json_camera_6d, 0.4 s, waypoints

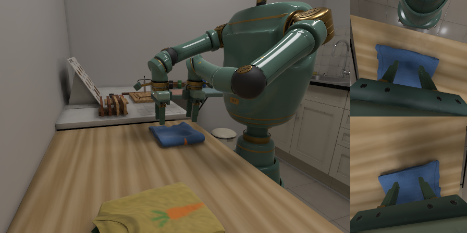R -60 10 886, -2 94 34, -32 -33 89, 52. L 69 0 928, -7 94 33, 32 33 -89, 52. Base. Camera 347, 2 -96 -29
{"right": {"position": [-0.060, 0.010, 0.886], "rotation": [-0.947, 0.091, -0.309, -0.322, -0.332, 0.887], "gripper": 0.052}, "left": {"position": [0.069, 0.000, 0.928], "rotation": [0.946, -0.039, 0.323, 0.317, 0.335, -0.887], "gripper": 0.052}, "base": [0.000, 0.000, 0.000]}

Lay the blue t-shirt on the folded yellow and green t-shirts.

{"right": {"position": [-0.037, 0.031, 0.825], "rotation": [-0.946, 0.094, -0.309, -0.323, -0.281, 0.903], "gripper": 0.045}, "left": {"position": [0.090, 0.023, 0.866], "rotation": [0.947, -0.043, 0.320, 0.319, 0.278, -0.906], "gripper": 0.045}, "base": [0.000, 0.000, 0.000]}
